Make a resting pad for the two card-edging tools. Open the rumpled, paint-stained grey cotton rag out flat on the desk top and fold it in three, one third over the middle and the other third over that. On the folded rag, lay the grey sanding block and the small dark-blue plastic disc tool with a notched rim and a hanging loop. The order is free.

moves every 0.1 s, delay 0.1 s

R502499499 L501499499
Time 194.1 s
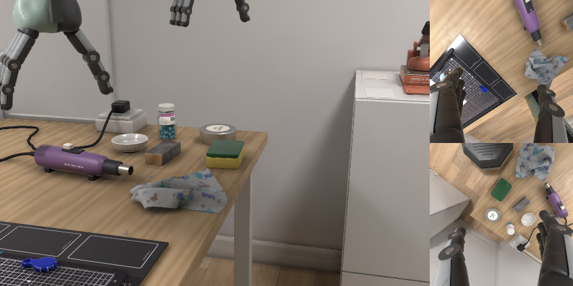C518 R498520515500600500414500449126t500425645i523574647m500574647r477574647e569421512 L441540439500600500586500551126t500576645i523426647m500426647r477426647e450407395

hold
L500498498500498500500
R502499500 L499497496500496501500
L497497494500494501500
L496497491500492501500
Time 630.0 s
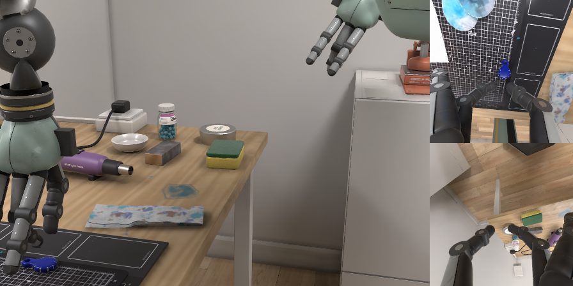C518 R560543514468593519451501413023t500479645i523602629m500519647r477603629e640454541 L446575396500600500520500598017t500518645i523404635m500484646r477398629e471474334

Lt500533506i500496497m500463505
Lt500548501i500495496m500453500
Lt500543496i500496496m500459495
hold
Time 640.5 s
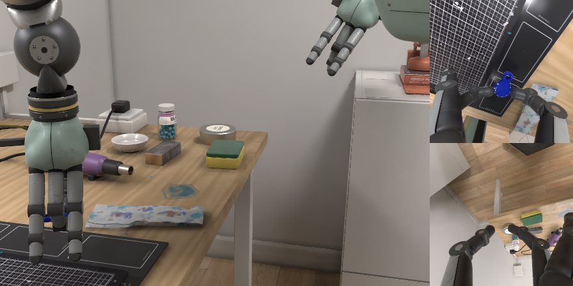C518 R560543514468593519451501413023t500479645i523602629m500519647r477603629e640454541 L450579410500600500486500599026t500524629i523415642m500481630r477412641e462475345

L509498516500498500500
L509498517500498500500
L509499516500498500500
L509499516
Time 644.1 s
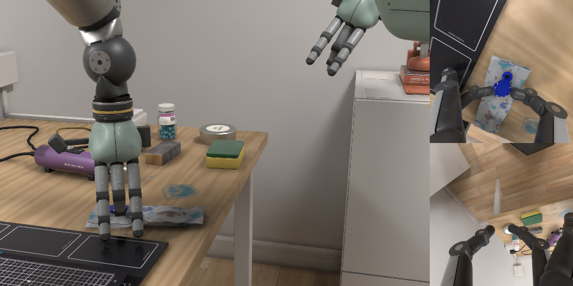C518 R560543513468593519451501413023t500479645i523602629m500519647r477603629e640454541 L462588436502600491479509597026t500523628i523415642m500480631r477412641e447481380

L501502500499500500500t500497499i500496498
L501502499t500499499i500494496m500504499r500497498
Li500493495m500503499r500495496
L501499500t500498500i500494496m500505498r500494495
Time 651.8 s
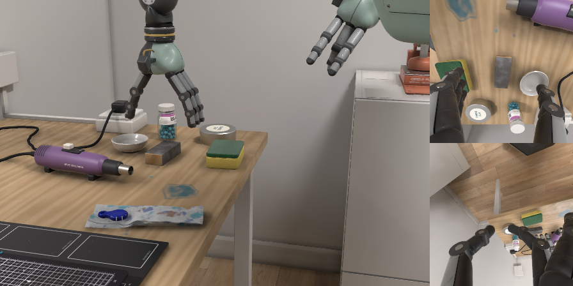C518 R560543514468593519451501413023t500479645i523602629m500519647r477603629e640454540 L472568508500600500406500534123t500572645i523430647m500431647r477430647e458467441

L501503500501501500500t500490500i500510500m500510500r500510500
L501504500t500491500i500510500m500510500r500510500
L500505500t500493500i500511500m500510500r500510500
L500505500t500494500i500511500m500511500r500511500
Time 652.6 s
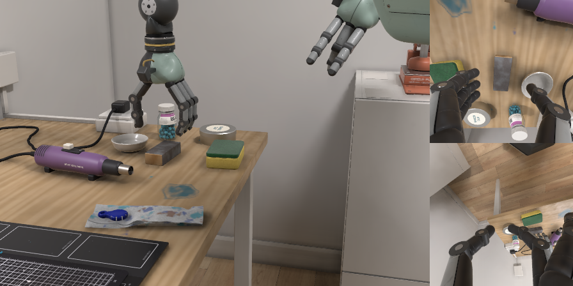C518 R560543514468593519451501413023t500479645i523602629m500519647r477603629e640454540 L472573508500600500406500535078t500553645i523456647m500457647r477456647e458471442

L500509500t500491500i500505500m500505500r500504500
L501509500t500490500i500504500m500504500r500504500
L501510500t500490500i500502500
L501510499t500498500i500503500r500504500
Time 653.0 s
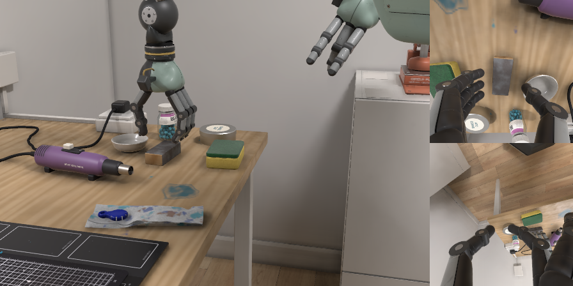C518 R560543514468593519451501413023t500479645i523602629m500519647r477603629e640454540 L472578508500600500406500535063t500543645i523462647m500462647r477462647e459473443

L500509499i500501500r500501500
L500508499t500498500
L501509499t500496499i500501499m500502499r500501499
L501508499t500490499i500504499m500505499r500504499
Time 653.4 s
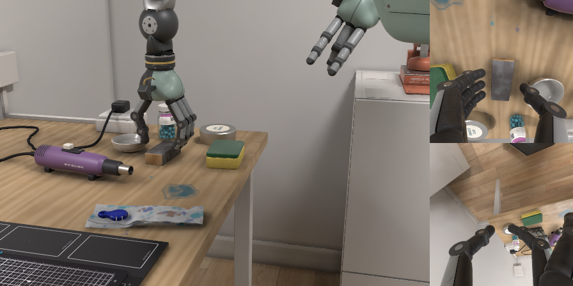C518 R560543514468593519451501413023t500479645i523602629m500519647r477603629e640454540 L472582508500600500406500535060t500541645i523464647m500463647r477464647e459476444

L501507499t500498500i500499500m500499500r500499500
L501506499m500498500
L501504499t500502500
L500502499m500499500
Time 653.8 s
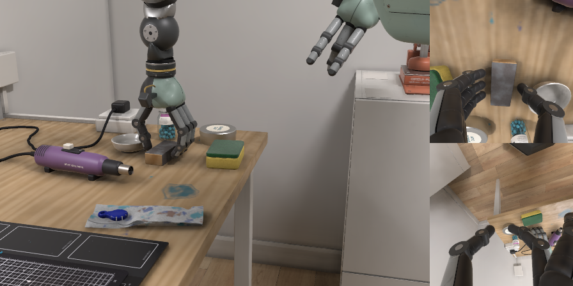C518 R560543514468593519451501413023t500479645i523602629m500519647r477603629e640454540 L472585508500600500406500535058t500538645i523464647m500463646r477464647e459478444

L500501499
hold
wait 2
L501500500t500497500i500503500m500503500r500504500
L500501500t500495500i500505500m500505500r500505500
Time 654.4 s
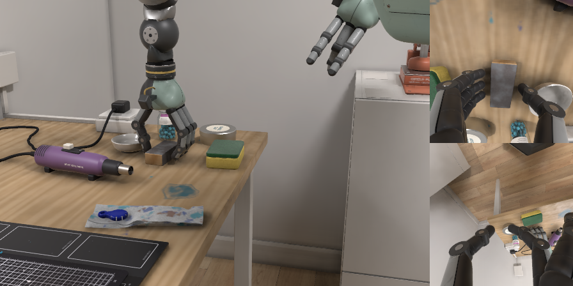C518 R560543514468593519451501413023t500479645i523602629m500519647r477603629e640454540 L472586508500600500406500535058t500539645i523463647m500463646r477463647e460478444

L500502499i500505500r500505500
Lt500495500i500505500m500505500r500505500
Lt500495500i500505500m500505500r500505500
Lt500495500i500505500m500505500r500506500
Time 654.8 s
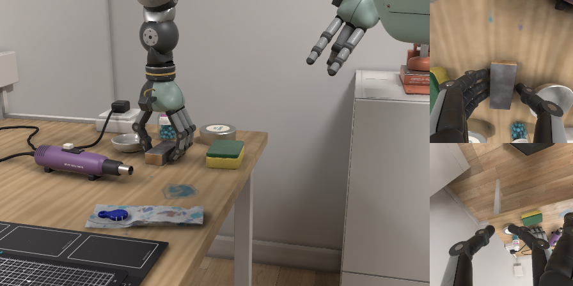C518 R560543514468593519451501413023t500479645i523602629m500519647r477603629e640454540 L472586508500600500406500535048t500534645i523469647m500469646r477469647e460478444

Lt500495500i500505500m500505500r500506500
Lt500495500i500505500m500505500r500506500
Lt500495500i500505500m500505500r500506500
Lt500501500i500501500m500505500r500500499
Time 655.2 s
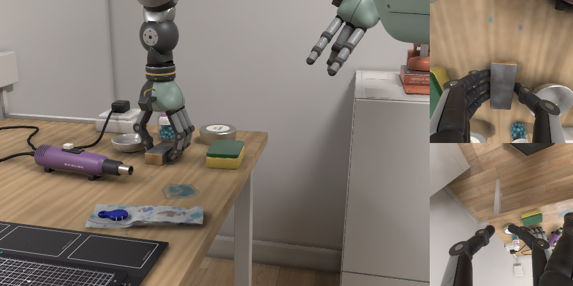C518 R560543514468593519451501413023t500479645i523602629m500519647r477603629e640454540 L472586508500600500406500535038t500530645i523474647m500474646r477475647e460478444

Lt500497499i500501499m500501500r500502499
Lt500491498i500504499m500502499r500505499
Lt500486496i500506498m500504498r500507498
Lt500485496i500507498m500506498r500508498
hold
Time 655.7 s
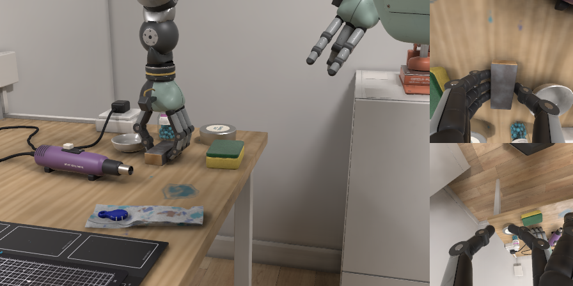C518 R560543514468593519451501413023t500479645i523602629m500519647r477603629e640454540 L472586508500600500406500535036t500529645i523475646m500475646r477476647e460478444

hold
L501489500
L502480500
L503476499
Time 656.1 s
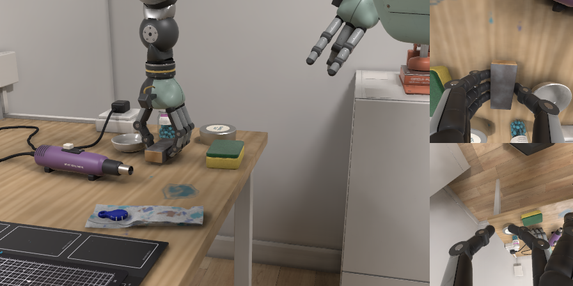C518 R560543514468593519451501413023t500479645i523602629m500519647r477603629e640454540 L472582509500600501406500535036t500528645i523475646m500475646r477476647e459476444

L503479496500501500500e499486498
L502481494500504500500
L502484489499507500500
L503486482499508500500
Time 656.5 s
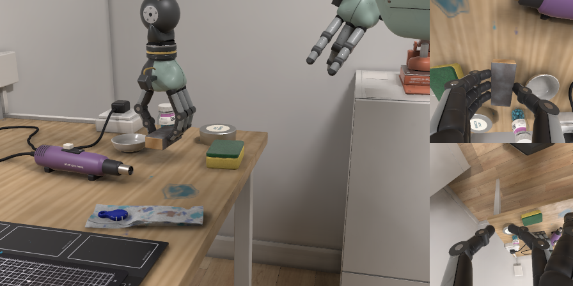C518 R560543514468593519451501413023t500479645i523602629m500519647r477603629e640454541 L473574506500600500408500540036t500528645i523475646m500475646r477476647e457470441

L505487477500508500500
R501499499 L505488473500509500500
L505491471499509500500
L505495473499511500500
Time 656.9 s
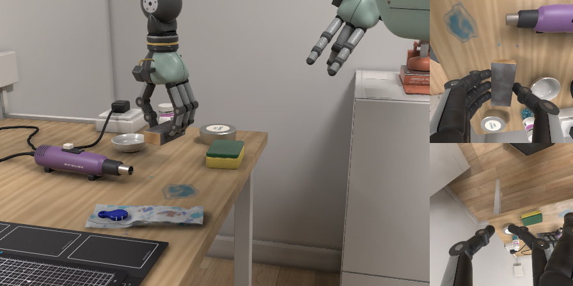C518 R560543514468593519451501413023t500479645i523602629m500519647r477603629e640454541 L475570495499600500414500551036t500528645i523475646m500475646r477476647e453467432

L506498474500512499500
L506499474500513499500
L505499474500514500500
L505499475499515500500
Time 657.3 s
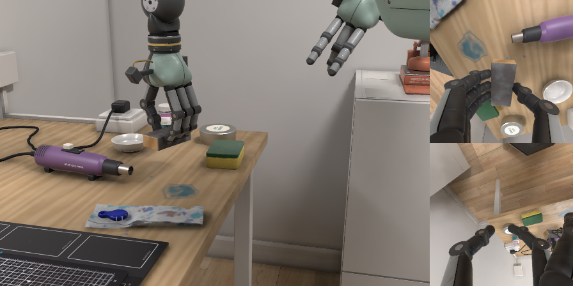C518 R560543514468593519451501413023t500479645i523602629m500519647r477603629e640454541 L477569484500600500426500567036t500528645i523475646m500475646r477476647e450467424

L505498475499515500500e496496486
L505498474500514500500e496496483
L505499474500514500500e495498481
L504499474500515500500e496500482
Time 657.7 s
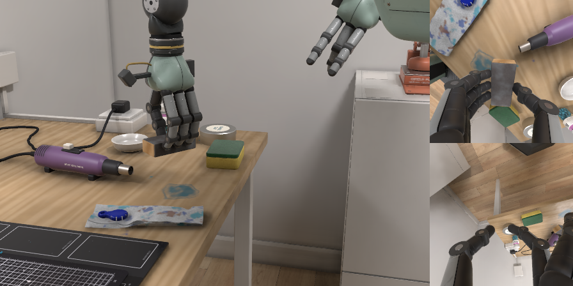C518 R560543514468593519451501413023t500479645i523602629m500519647r477603629e640454540 L479569473500600500443500582035t500528645i523475646m500475646r477476647e448466415

L504499474500515500500
L504500473500515500500
L503500474499514500500
L503499475499513500500
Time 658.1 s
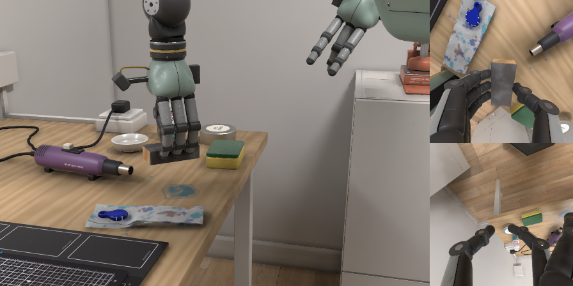C518 R560543514468593519451501413023t500479645i523602629m500519647r477603629e640454541 L481569462500600500462500593035t500528645i523475646m500475646r477476647e446466406

L502500475500513500500
L501502476500511500500
L501504476500510500500
L501506477500510500500
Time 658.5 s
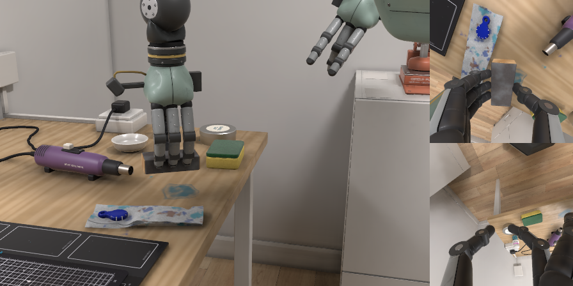C518 R560543514468593519451501413023t500479645i523602629m500519647r477603629e640454541 L481571452500600500479500598035t500528645i523475646m500475646r477476647e445468396

L500507478500509500500
L499508479500509500500
L499508480500508500500
L500507482500507500500
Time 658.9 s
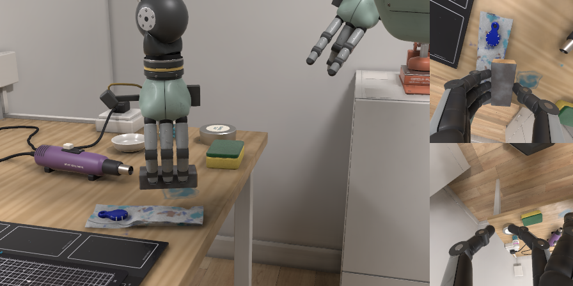C518 R560543514468593519451501413023t500479645i523602629m500519647r477603629e640454541 L480574443500600500493500600035t500528645i523475646m500475646r477476647e445471387

L499507484500507500500
L499507486500506500500
L500506487500505500500
hold
